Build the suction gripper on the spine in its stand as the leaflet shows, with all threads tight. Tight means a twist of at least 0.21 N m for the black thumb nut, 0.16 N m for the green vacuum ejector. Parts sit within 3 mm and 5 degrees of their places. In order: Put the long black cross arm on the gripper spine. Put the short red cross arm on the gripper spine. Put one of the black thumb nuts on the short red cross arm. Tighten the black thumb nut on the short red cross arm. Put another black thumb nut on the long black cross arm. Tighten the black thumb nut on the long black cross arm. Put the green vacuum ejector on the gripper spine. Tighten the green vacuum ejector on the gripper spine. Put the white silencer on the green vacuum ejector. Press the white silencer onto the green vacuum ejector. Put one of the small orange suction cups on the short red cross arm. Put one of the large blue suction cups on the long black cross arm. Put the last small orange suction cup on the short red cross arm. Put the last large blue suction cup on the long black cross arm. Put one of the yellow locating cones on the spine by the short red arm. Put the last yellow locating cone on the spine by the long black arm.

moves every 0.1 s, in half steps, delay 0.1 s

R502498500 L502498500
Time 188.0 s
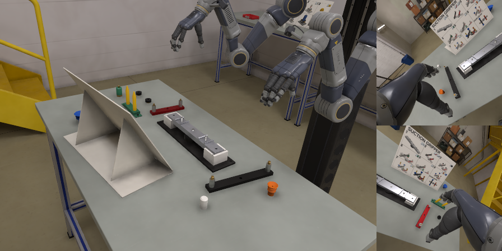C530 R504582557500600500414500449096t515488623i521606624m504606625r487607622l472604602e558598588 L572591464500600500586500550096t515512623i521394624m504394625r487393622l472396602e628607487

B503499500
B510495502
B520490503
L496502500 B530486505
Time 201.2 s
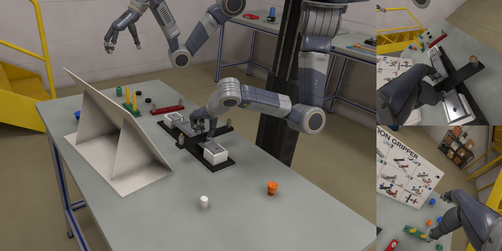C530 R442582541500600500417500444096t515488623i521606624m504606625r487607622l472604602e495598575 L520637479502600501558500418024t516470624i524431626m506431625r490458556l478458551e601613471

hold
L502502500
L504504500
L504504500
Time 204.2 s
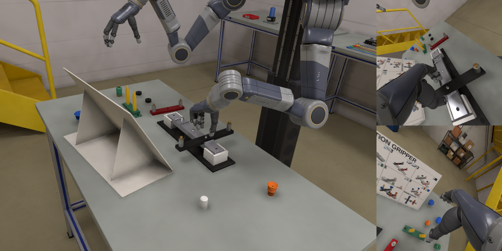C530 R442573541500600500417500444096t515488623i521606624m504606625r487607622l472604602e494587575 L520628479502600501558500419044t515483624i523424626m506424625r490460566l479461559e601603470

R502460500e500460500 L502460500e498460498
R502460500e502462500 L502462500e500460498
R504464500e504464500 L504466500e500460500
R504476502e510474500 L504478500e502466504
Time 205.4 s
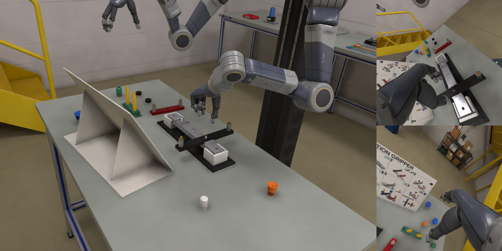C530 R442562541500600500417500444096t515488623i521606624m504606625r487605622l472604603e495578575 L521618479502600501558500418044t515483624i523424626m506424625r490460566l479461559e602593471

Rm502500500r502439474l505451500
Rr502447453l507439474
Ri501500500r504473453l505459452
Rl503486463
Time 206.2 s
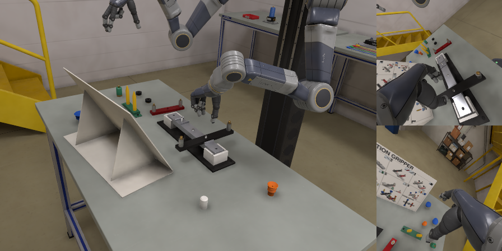C530 R442563541500600500417500444096t515490624i524602625m506604625r490540568l479538561e495578575 L521618478502600501559500419044t515483624i523424626m506424625r490460566l479461559e602593471

R530542513500482500500t500513501i500487500m500488500 L525486457500478500500
R540560517500470500500t500512500i500489500m500488500 L536482435498464500500
R548574519500460500500t500513500i500488500m500488500 L544478421498450500500
R554582519500452500500t500512500i500489500m500488500 L546474415500438500500
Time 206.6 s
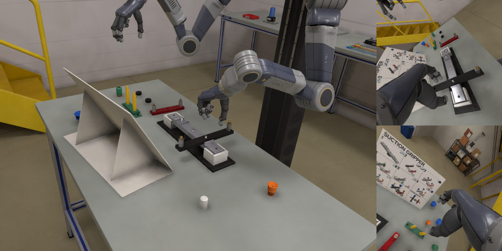C530 R450576544501600500431501428064t515507624i524583626m506587625r490540566l479539560e507586580 L528614465502600501578499437044t515483624i523424626m506424625r490460566l479461559e606595478

R557586520500444500500t500505500i500495500m500490500 L546474413500432500500
R555588521500438500500t500503500i500498500m501495500 L544476413498428498500
R555590521500436500500t500503500i500499500m501497500 L542478415498426498500
R557588520500434500500t500504500m500499500 L540480419498426500500
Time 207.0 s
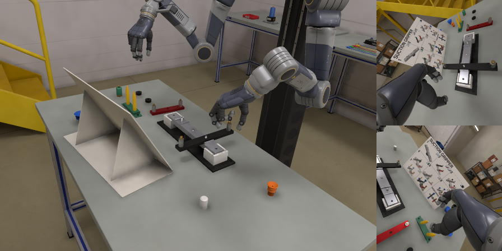C530 R460593548500600500463501407050t515513624i524578625m506578625r490540566l479539560e520592583 L536609449501600502598499479044t515483624i523424626m506424625r490460566l479461559e607596485

R557586520500434500500t500505500i500497500m500496500r500501499l500500499 L542478419498426500500
R555586521500436500500t500501500i500499500m500499500r500501500l499500500 L544476417498426500500
R553586523500438500500m500501500l500500501 L544476413498428500500
R551586521500442500500i500501500l500500501 L546482409498430500500
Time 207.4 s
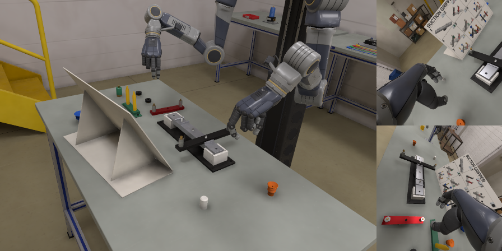C530 R474614553500600500517500401045t515517624i524576625m506576625r490541566l478539560e533596584 L547604429500600502591499540044t515483624i523424626m506424625r490460566l479461559e607596488

R546586515500450500500m500501500l501500500 L546490409498438500500e509496470
R538586511500460500500 L546500415498448500500e511496472
R528576511500472500500 L538512431498464500500
R516558508500486500500 L525524459498482500500
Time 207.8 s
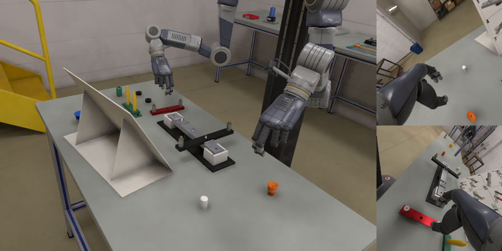C530 R482633556500600500546500411046t515516624i524577625m506577625r490541566l479539560e539596583 L556604410499600501569500572044t515483624i523424626m506424625r490460566l479461559e608595482

R508536504 L514526482
hold
R502502502 L500502502
hold
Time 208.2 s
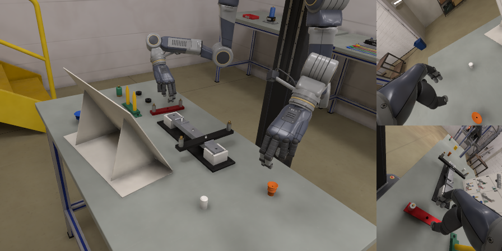C530 R483638556500600500548500412046t515516624i524577625m506577625r490541566l479539560e541596583 L558608408500600500567500574044t515483624i523424626m506424625r490460566l479461559e608595484

hold
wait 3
R502498504
L502496502
R502498502
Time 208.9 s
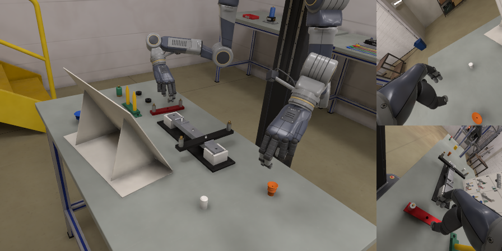C530 R483637556500600500547500412046t515516624i524577625m506577625r490541566l479539560e541596583 L558608408500600500567500574044t515483624i523424626m506424625r490460566l479461559e608595484

R502498500500498500500 L500498502
hold
hold
hold
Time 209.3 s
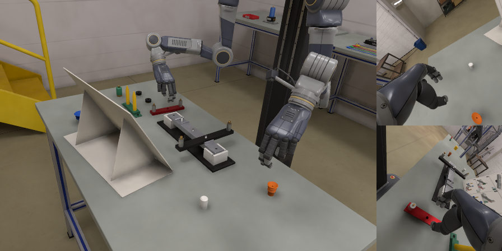C530 R483637556500600500548500412046t515516624i524577625m506577625r490541566l479539560e541596583 L557607408500600500567500574044t515483624i523424626m506424625r490460566l479461559e608595484

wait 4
R502514506
R504532510
R506546514500502500500
R504550514
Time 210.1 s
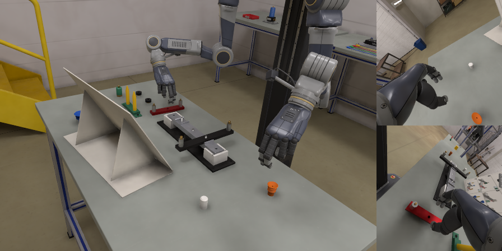C530 R483642558501600500548500412046t515516624i524577625m506577625r490541566l479539560e542596583 L557607408500600500567500574044t515483624i523424626m506424625r490460566l479461559e608595484

R502546508
R502538504500500502500
R502530502
R502522500
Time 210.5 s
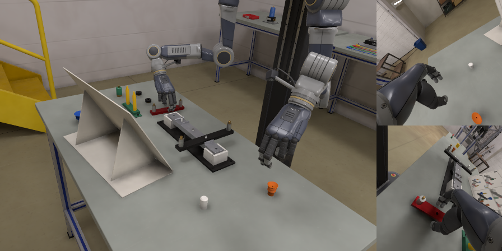C530 R483651559500600500547500412046t515516624i524577625m506577625r490541566l479539560e542596583 L557607408500600500567500574044t515483624i523424626m506424625r490460566l479461559e608595484

R502510500
hold
Ri500501500
Rt500501500
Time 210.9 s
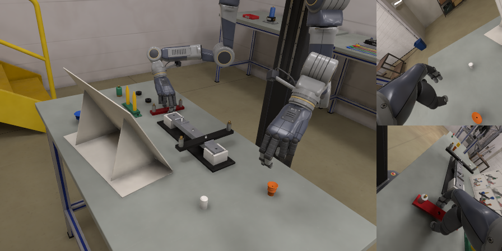C530 R484653559500600500547500412046t515516624i524576625m506577625r490541566l479539560e542596583 L558607408500600500567500574044t515483624i523424626m506424625r490460566l479461559e608595484

Rt500505500i500496500m500496500
hold
Ri500495500m500495500 L502498502
Rt500505500m500495500
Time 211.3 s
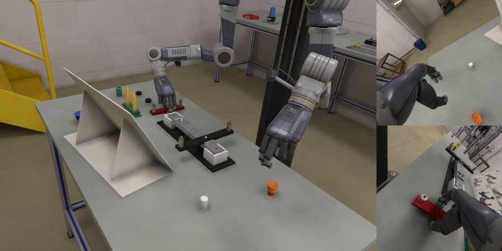C530 R483653559500600500547500412043t515517625i524576625m506573625r490541566l479539560e542596583 L558607408500600500567500574044t515483624i523424626m506424625r490460566l479461559e608595484

Rt500505500i500495500m500495500
Rt500506500i500495500m500495500
Ri500495500m500501500
Rt499506500i499494500m500502500
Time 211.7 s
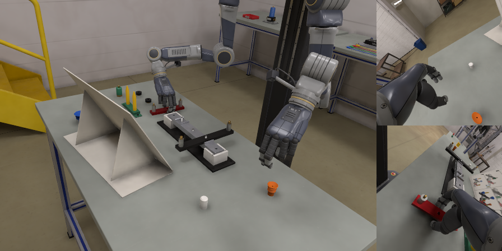C530 R483653559500600500547500412038t516518625i524573626m507569625r490541566l479539560e542596583 L558607408500600500567500574044t515483624i523424626m506424625r490460566l479461559e608595484

Rt499507500i499494500
Ri499493500
Rt500508499i500493499
Rt500508499i500493499
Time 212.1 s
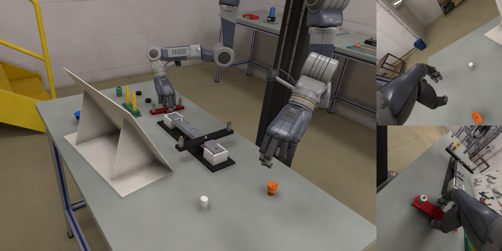C530 R483652559500600500547500412034t515521625i524569626m507571625r490541566l479539560e542596583 L558607408500600500567500574044t515483624i523424626m506424625r490460566l479461559e608595484

R502510502t500507499i500493499
R502510502500500500500i500499500
Rt500508498i499497499m500497499
Rt501518495i499492497m499492497r500500497l500500498
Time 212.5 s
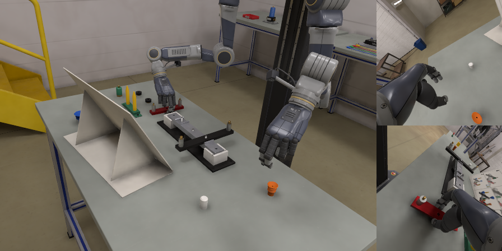C530 R483653559500600501547501412029t515524625i524566625m507570625r490541566l479539560e542596583 L558607408500600500567500574044t515483624i523424626m506424625r490460566l479461559e608595484

Rt503527491i498486496m499488496
Rt503528490i498485495m499489496r500500497l501500497
Rt503527491i498484496r500500497
R502508502r500500497l501501497
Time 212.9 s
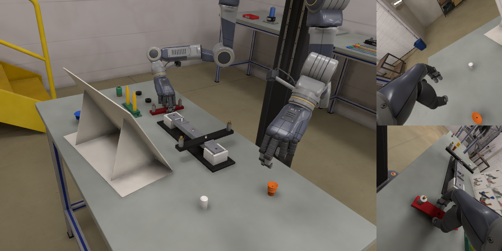C530 R483653559500600500547500412024t515527624i524566625m506567624r490541563l479539557e542596583 L558607408500600500567500574044t515483624i523424626m506424625r490460566l479461559e608595484

Ri498485496r500500497
hold
Rr500501497l500500498
hold
hold
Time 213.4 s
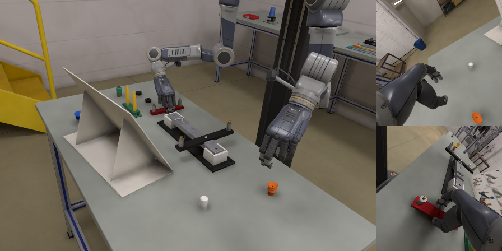C530 R483653559500600500547500412024t515527624i524565625m506567624r490541559l479540553e542596583 L558607408500600500567500574044t515483624i523424626m506424625r490460566l479461559e608595484

R502486502r499501498l500501498
R502462502
R506430490500498500500
R515410476500496500500
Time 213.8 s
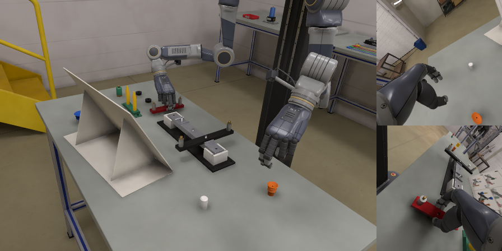C530 R483647559500600501547500412024t514527624i524566625m506567624r490542556l478541551e542596583 L557607408500600500567500574044t515483624i523424626m506424625r490460566l479461559e608595484

R523414451500496500500i497484495r500501499l500501500
R528432429500494500500
R528454413500494500500
R529468407500494500500
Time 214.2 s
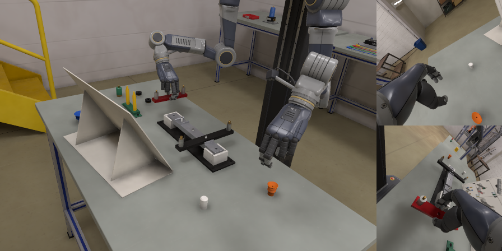C530 R488632549500600501550501414024t514527624i524566625m506567624r490543556l478542551e543596583 L558607408500600500567500574044t515483624i523424626m506424625r490460566l479461559e608595484

R531482403498494500500
R533494403498494500500
R534504407498494500500
R532512415498496500500
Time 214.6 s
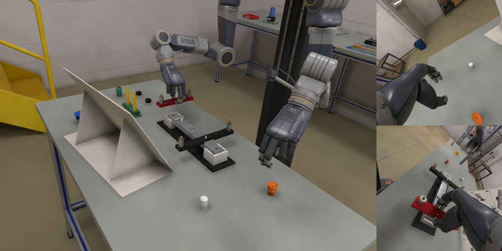C530 R494628528500600501554501416024t514527624i523566625m505567624r490543556l478542551e540596583 L558607408500600500567500574044t515483624i523424626m506424625r490460566l479461559e608595484

R524522439
R513526466
R504518488
hold
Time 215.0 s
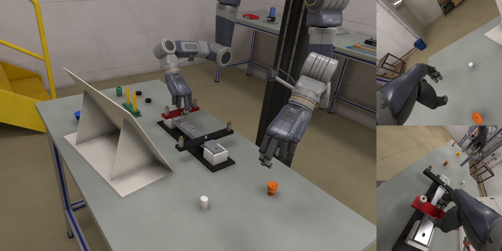C530 R500632514500600501556501417024t514527624i523566625m505567624r490543556l478542551e538596582 L558607408500600500567500574044t515483624i523424626m506424625r490460566l479461559e608595484

hold
hold
hold
R506504502500502500500
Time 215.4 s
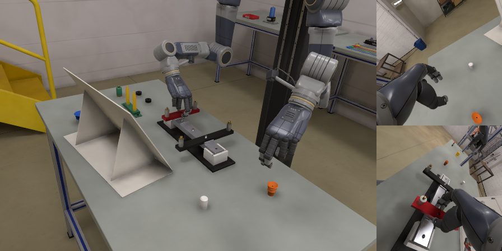C530 R500633513500600500556500417024t514527624i523566625m505567624r490543556l478542551e538596582 L558607408500600500567500574044t515483624i523424626m506424625r490460566l479461559e608595484

R510510502500504498500
R508512502
R504510502498502500500
R502510502
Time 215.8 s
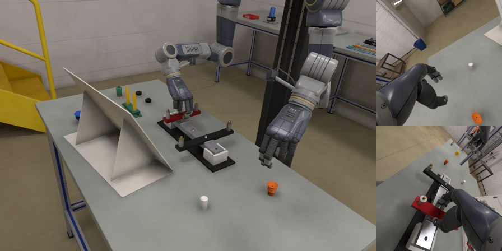C530 R501635513501600500554500416024t514527624i523566625m505567624r490543556l478542551e539596583 L558607408500600500567500574044t515483624i523424626m506424625r490460566l479461559e608595484

R502510502
hold
hold
hold
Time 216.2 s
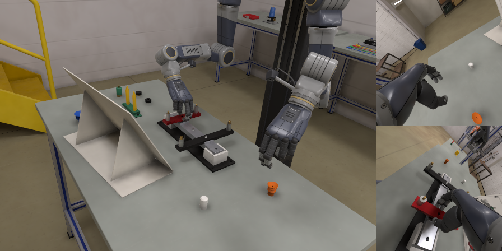C530 R501637513501600500554500416024t514527624i523566625m505567624r490543556l478542551e540596583 L558607408500600500567500574044t515483624i523424626m506424625r490460566l479461559e608595484

R502502502
R502504502
hold
R502500502
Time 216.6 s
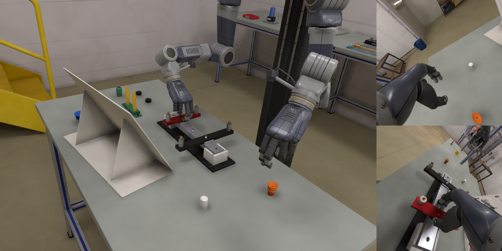C530 R501638513501600500554500416024t514527624i523566625m505567624r490543556l478542551e541596583 L558607408500600500567500574044t515483624i523424626m506424625r490460566l479461559e608595484

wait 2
Rt503520494i499488496m500492497
Rt501507499i500496499m500497499
R502496502t500499500i500501500m500501500
R502494504t500498500i499502500m500502500
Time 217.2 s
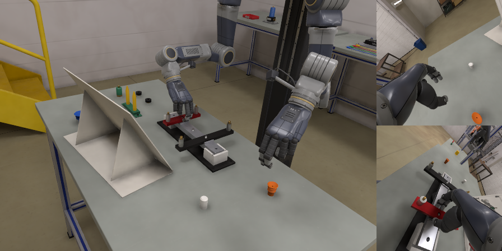C530 R501638513501600500554500416026t514525624i524566625m506567624r490543556l478542551e541596583 L558607408500600500567500574044t515483624i523424626m506424625r490460566l479461559e608595484

Rt500498500i499504500m500503500
Rt500495500i500506500m500505500r500500501l500500501
Rt501492500i500508500m500507501r500500503l501498503
Rt501494500r500499503l501497504
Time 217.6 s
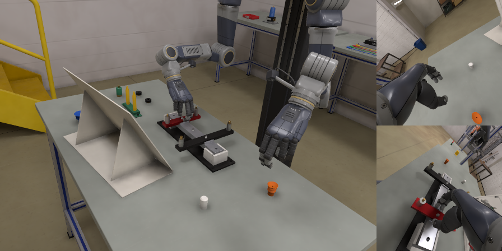C530 R501637514501600500554500416035t514522624i523572626m506572624r490543556l478542552e541596583 L558607408500600500567500574044t515483624i523424626m506424625r490460566l479461559e608595484

Rt501497500i500503500r500498506l500499504
Rm501501500r500499504l500500503
Rr500500504l500500503
Rr500500502
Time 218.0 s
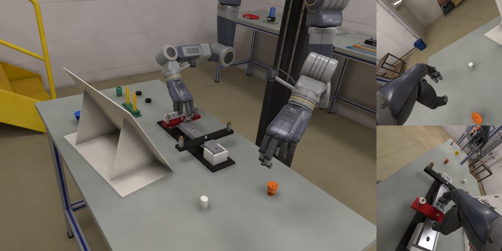C530 R501637514501600500554500416044t515517624i523576626m506576625r490541562l478540557e541596583 L558607408500600500567500574044t515483624i523424626m506424625r490460566l479461559e608595484

Rr500500502l501500502
Rr500500502
hold
Rr500499501l500499501
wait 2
R502480502t500499500i501502500m500502500
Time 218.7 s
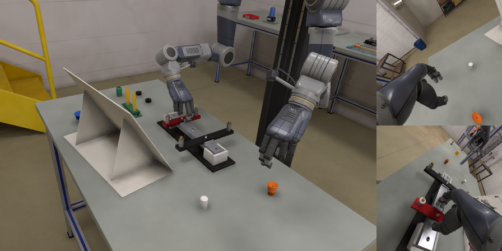C530 R501637514501600500554500416044t515517624i523576626m507576625r490540566l478539560e541596583 L558607408500600500567500574044t515483624i523424626m506424625r490460566l479461559e608595484

R498462508502502500500
R477464533502510500500
R458476563500520500500
R450486581500530500500
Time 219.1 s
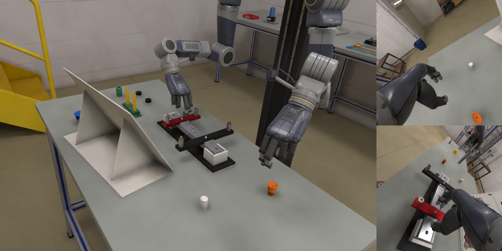C530 R496631520500600500547500412047t515516624i524578626m507578625r490540566l478539560e542596583 L558607408500600500567500574044t515483624i523424626m506424625r490460566l479461559e608595484

R448494587500538500500
R448498589500546500500
R450500591500552500500
R450502589502554500500
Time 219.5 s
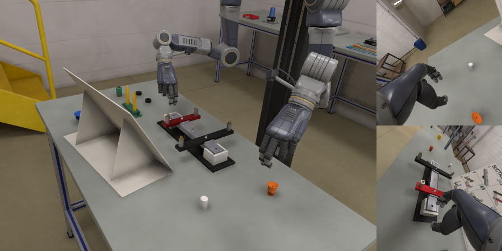C530 R484630539501600500515499401047t515516624i524578626m507578625r490540566l478539560e548596583 L558607408500600500567500574044t515483624i523424626m506424625r490460566l479461559e608595484

R452504587502554500500
R448506589502554500500
R446508591502554500500
R446510589500550502500
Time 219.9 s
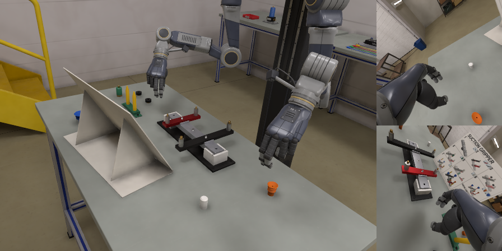C530 R473631558501600500474500403047t515516624i524578626m507578625r490540566l478539560e549596581 L558607408500600500567500574044t515483624i523424626m506424625r490460566l479461559e608595484

R446512585500546502500
R448516581502538500500
R454520573502530500500
R469524553502516502500
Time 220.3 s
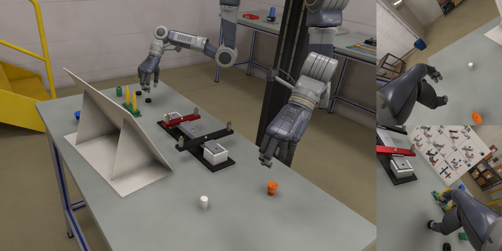C530 R461635575501600500447500415047t515516624i524578626m507578625r490540566l478539560e544596581 L558607408500600500567500574044t515483624i523424626m506424625r490460566l479461559e608595484

R483524530502506502500
R494514512
R500504504500500500500
hold
